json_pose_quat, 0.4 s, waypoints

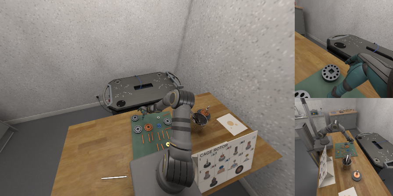R 529 39 90, -6 48 -88, 99 16 2, 61, tips 12 -11 103, 13 89 104, 5 37 63. Base. Camera 17 134 817, 67 -21 -71, -30 -95 0
{"arm": {"position": [0.529, 0.039, 0.090], "rotation": [0.184, -0.625, -0.740, -0.167], "gripper": 0.061, "thumb": [0.012, -0.011, 0.103], "index": [0.013, 0.089, 0.104], "middle": [0.005, 0.037, 0.063]}, "base": [0.000, 0.000, 0.000]}

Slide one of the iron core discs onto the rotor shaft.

{"arm": {"position": [0.559, 0.062, 0.068], "rotation": [0.189, -0.601, -0.760, -0.157], "index": [0.013, 0.088, 0.104], "middle": [0.005, 0.037, 0.062]}}
